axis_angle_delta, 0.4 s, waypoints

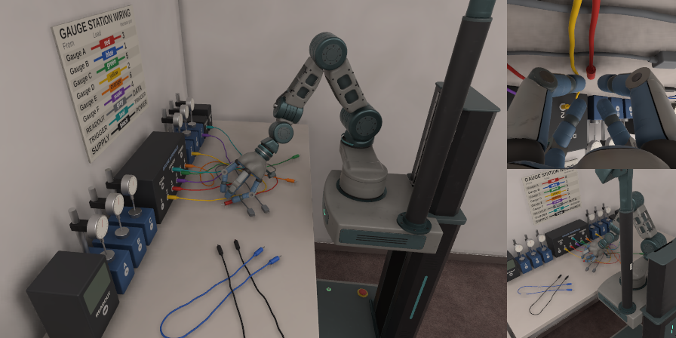R 481 36 903, 59 45 -67, -5 85 53, 29, tips 0 -24 157, 24 0 157, 0 24 157, -23 0 157. Base. Camera 287 956 1566, 11 -85 -52, -99 -13 0

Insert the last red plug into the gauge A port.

position: 0.2 0.0 -2.2; rotation: -0.66 0.67 -0.32 0.9; gripper: 2.9; thumb: 0.0 -0.1 0.0; index: 0.1 0.0 0.1; middle: 0.0 0.0 0.1; ring: 0.0 0.0 0.1
base: 0.0 0.0 0.0
